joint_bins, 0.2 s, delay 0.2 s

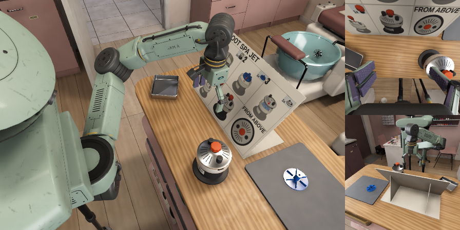R joints -69 104 60 102 -112 -115 -41, 639 125 197, 0 0 -100, 0 -100 0, 120. Torso joints 618. Base. Camera 301 -325 752, 27 59 -76, 91 -41 0

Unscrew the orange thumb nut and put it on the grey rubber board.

129 128 129 127 129 128 128 255 128 128 128 128
